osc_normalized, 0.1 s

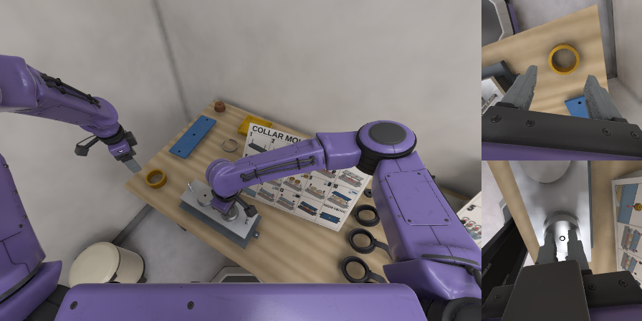R 350 39 921, 0 0 -100, 86 -51 0, 20. L 500 379 981, 0 1 -100, 86 51 0, 69. Base. Head 0 55. Camera 123 0 1522, 57 0 -82, 0 -100 0

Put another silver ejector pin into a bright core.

[0.006, -0.012, 0.102, -0.001, 0.001, -0.014, 0.58, 0.000, 0.000, 0.000, 0.000, 0.000, 0.000, -0.46, 0.000, 0.000, 0.000, 0.000, 0.000]
